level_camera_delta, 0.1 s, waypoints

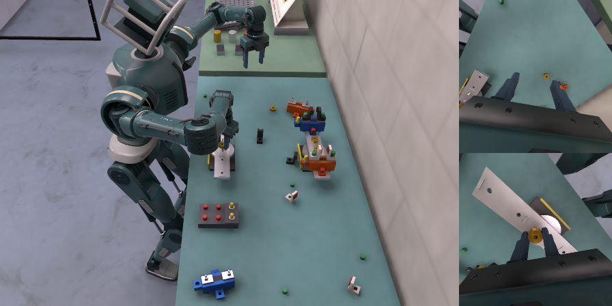R -11 1006 1058, 0 100 0, -83 -1 56, 27. L 114 881 1427, 1 100 -1, 88 0 47, 64. Base. Camera 1110, 1 70 71, 100 -2 0

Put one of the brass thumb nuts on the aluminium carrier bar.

R500506501500500500473 L500500500 B500500500
